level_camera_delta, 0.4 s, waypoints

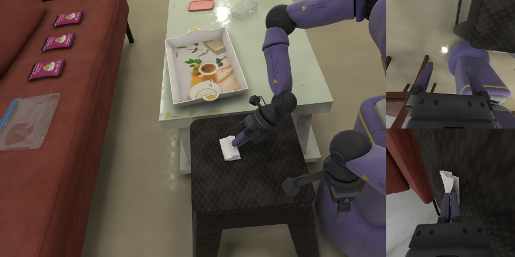R 9 744 585, -72 68 -11, 68 73 10, 2. L 192 652 337, 0 100 0, -2 0 100, 68. Camera 826, -12 74 66, 99 16 0

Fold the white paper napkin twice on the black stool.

R499500499500500500498 L500500500499500500500
